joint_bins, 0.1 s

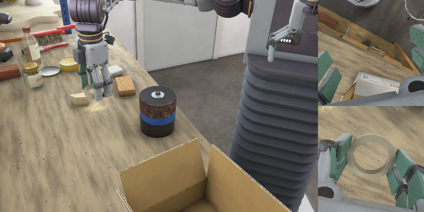R joints 45 93 -40 106 -87 94 -135, 459 -545 170, 0 -1 -100, 50 87 -1, 68. L joints 113 25 -84 117 -64 94 -86, 351 -26 300, 0 0 -100, 0 100 0, 112. Torso joints 382. Camera 1133 -98 645, -77 -29 -56, -36 93 1

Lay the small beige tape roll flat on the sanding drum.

128 133 129 141 133 127 138 127 129 128 129 127 129 129 128 255 126
